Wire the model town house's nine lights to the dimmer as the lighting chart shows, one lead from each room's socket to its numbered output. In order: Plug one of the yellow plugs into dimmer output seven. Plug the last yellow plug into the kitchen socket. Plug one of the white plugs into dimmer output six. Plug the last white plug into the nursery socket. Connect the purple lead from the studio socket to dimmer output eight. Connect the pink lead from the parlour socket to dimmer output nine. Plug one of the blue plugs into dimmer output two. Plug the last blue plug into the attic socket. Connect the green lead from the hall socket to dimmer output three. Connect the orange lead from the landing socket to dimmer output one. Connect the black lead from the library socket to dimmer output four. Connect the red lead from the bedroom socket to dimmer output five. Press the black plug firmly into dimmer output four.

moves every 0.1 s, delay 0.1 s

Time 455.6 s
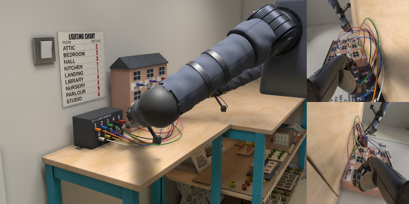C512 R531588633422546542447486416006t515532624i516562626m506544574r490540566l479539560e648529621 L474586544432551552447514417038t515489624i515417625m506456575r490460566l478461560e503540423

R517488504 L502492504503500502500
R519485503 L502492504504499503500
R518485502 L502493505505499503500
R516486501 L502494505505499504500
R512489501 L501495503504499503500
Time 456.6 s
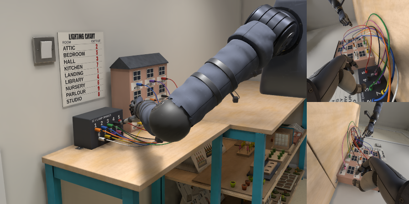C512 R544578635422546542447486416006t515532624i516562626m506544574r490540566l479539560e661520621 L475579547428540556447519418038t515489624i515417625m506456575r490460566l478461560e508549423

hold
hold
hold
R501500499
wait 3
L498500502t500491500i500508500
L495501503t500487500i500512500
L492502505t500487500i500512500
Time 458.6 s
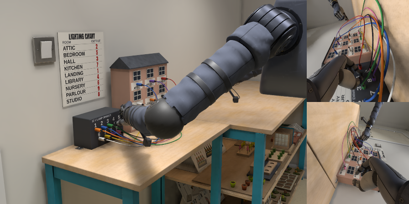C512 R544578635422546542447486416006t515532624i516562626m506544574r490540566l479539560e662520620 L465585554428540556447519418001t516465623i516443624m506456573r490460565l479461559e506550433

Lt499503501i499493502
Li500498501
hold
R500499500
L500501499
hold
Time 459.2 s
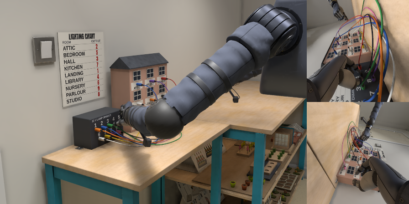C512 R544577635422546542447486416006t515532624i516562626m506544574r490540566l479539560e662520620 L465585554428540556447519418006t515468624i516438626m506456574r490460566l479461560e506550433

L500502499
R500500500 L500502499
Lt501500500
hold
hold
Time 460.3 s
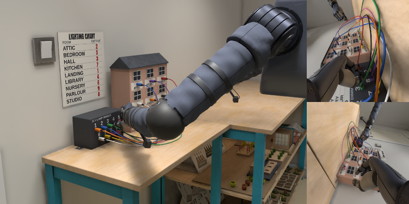C512 R544577635422546542447486416006t515532624i516562626m506544574r490540566l479539560e662520620 L465586554428540556447519418001t514465625i516442626m506456574r490460566l479461560e506551433

Lt501489497i502513496l501500497
Lm500500497r500500497
Lm500500497r500500497l501499498
Li502513495m500500497l501500498
Lm500500497r500500497l500500498
Lm500500497r500500497l500500498
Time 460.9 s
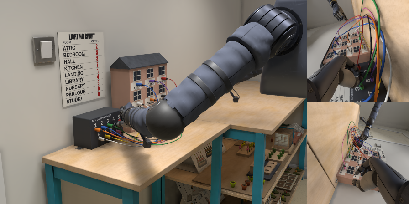C512 R544577635422546542447486416006t515532624i516562626m506544574r490540566l479539560e662520620 L465586554428540556446519418000t514465624i516443626m506456569r490460561l479460555e506551433

hold
Lm500500497r500499497l500499498
hold
Lt502485495i503517494m500500497
Lt502483494i503518493m500499498r499499499l500499499
L499499500i503519493
L498499500r499499499
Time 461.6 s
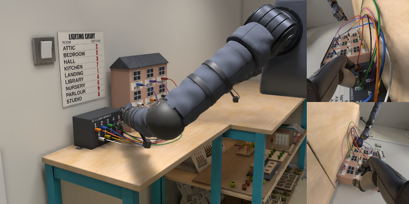C512 R544577635422546542447486416006t515532624i516562626m506544574r490540566l479539560e662520620 L465586554428540556447519418000t514464624i516443626m506455563r490459557l478459552e506551433

L497499501r500498499
L496499501
L495499502
L494499503
L493500503
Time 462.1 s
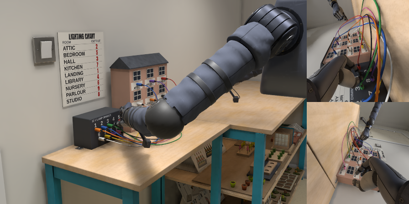C512 R544577635422546542447486416006t515532624i516562626m506544574r490540566l479539560e662520620 L465586554428540556446519418000t515464624i516444626m506455563r490457556l478458551e506550433

hold
R499501501 L494500503
hold
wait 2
L493499503
hold
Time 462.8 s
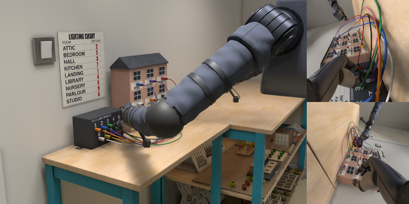C512 R545577635422546542447486416006t515532624i516562626m506544574r490540566l479539560e662520620 L465586554428540556446519418000t515464624i516444626m506455563r490457556l478458551e505550434

L492499503
hold
L492500502
Li503519492
L493500502500499500500
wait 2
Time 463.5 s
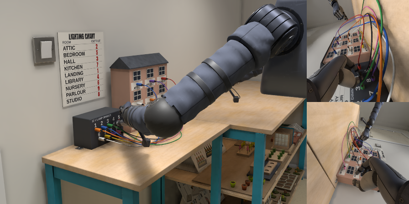C512 R545577635422546542447486416006t515532624i516562626m506544574r490540566l479539560e662520620 L464586555428541556447519418000t516464624i516444626m506455563r490457556l478458551e505550434

L495499501t500491498i502510497
L497499499t500499500i500501500
L498499499t500501500i500499500
L500499498t500503500i500498500
L503497496t500504500i500498499
L506494494t500503500
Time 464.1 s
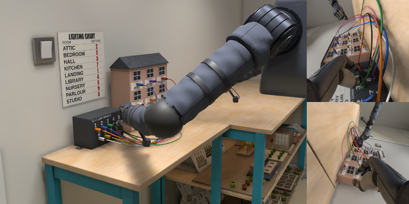C512 R544578635422546542447486416006t515532624i516562626m506544574r490540566l479539560e662520620 L464585554428541556447519417004t516466624i516440627m506455563r490457556l478458551e505550433

L510489492t500500499
L512486489t500499500i499498500m500501503r500502502l500501502
L514484488r500501504l501503503
L514484488i500499500m500501507r500502507l501502505
L509489492m500500505l500501503
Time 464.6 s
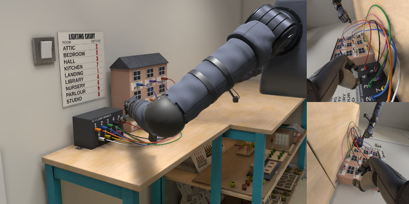C512 R544577635422546542447486416006t515532624i516562626m506544574r490540566l479539560e662520620 L470579548427540556447519417006t516467624i515438626m507456566r490458559l479461554e506547426

Lm500499504r500500504l500500502
Lm500500502r500500502l500500502
Lm500500502r500500502
Rt500496500i499504500 L500499500t499504500i499497500m500500502l500500502
R502497499500501500500t500488500i499513500 L501497498t499512500i499488500m500500502r500500502
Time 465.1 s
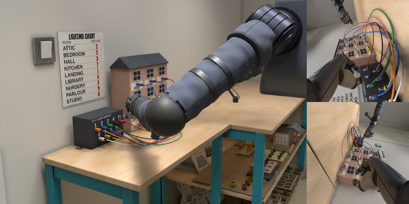C512 R544578635422546542447486416006t515532624i516562626m506544574r490540566l479539560e662520620 L472577547428540556447519417006t516467624i516438626m507456572r490459565l478461558e506545423

R504494499499502499500t500480500i500520500 L503495494500499499500t500520500i500480500r500501501l500500502
R507491499499502499500t500475500i500525500 L505492489499498498500t500525500i500475500
R509488498499502499500t500473500i500526500 L506489486499498498500t500527500i500474500m500501501
R511485497499503498500t500479500i500520499 L508485483499498498500t500525499i500477498
R512483496499503498500t500484498i500514497 L509484481499497498500t500517498i500485497
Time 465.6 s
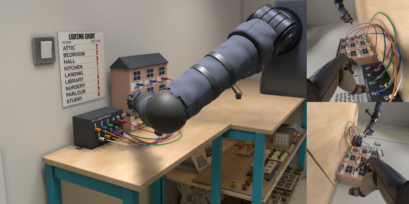C512 R548573634424548544444486419056t515499625i515596626m506544574r490540566l479539560e665516620 L474572542427543553450519416055t515500625i515404626m507456574r490460566l478461560e506542419

R511483496499503498500 L509484481499497498500
R510484496499503498500 L508485481499498498500
R510484496499503499500 L506485479499498498500
R510485496499503499500 L506486476499497497500
R510484496499503499500 L508486473499497498500
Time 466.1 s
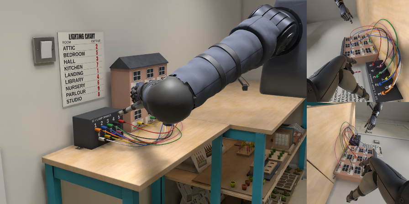C512 R554564632429551548438486422070t515488623i515601625m506544574r490540566l479539560e673509618 L478564530427547549455520413071t515512623i515396624m507457574r490460566l478461560e508534408

R510483496498503499500 L509485471499497498500e508472476
R511483495498502498500 L508484471499498498500
R511483496499502498500 L506483472499498498500
R509485496499502499500 L505485473499497498500
R506487496499502499500 L504487476
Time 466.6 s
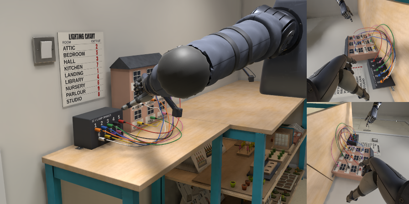C512 R560555630433554550434486426070t515488623i515601625m506544574r490540566l479539560e680503614 L482555514426551544460520411071t515512623i515396624m507457574r490460566l478461560e513518395

R505491497 L502491482499499499500
R504495498 L500495489
R501497499500501500500 L500498495
hold
hold
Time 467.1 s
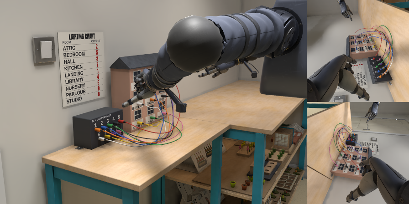C512 R562551629434555551433487427070t515488623i515601625m506544574r490540566l479539560e683500612 L483552507426552543462519410071t515512623i515396624m507457574r490460566l478461560e517506389

hold
hold
hold
hold
hold
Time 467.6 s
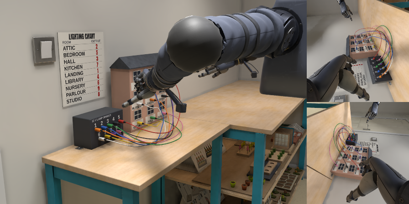C512 R562551629434555551432487428070t515488623i515601625m506544574r490540566l479539560e683500612 L483552507426552543462519410071t515512623i515396624m507457574r490460566l478461560e517506389

hold
hold
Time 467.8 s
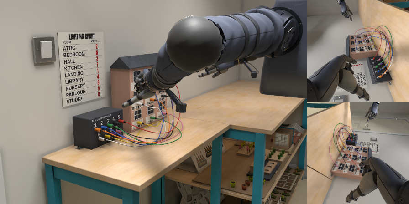C512 R562551629434555551432487428070t515488623i515601625m506544574r490540566l479539560e683500612 L483552507426552543462519410071t515512623i515396624m507457574r490460566l478461560e517506389

hold
hold
hold
hold
hold
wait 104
done
